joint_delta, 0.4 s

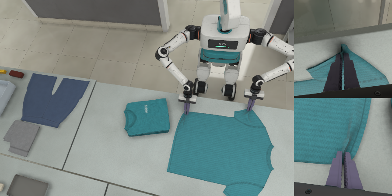R joints 104 36 -123 98 -108 53 -109, 582 -197 818, 43 -1 -90, -2 -100 0, 6. L joints 98 61 -115 122 -121 62 -111, 479 259 818, 43 -2 -90, 3 100 -1, 5. Torso joints 301. Base. Camera 1277 -41 2540, -39 -26 -88, -23 96 -18

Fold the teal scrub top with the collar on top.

R496492502497503502503495 L497502498500496497501495 B500500500
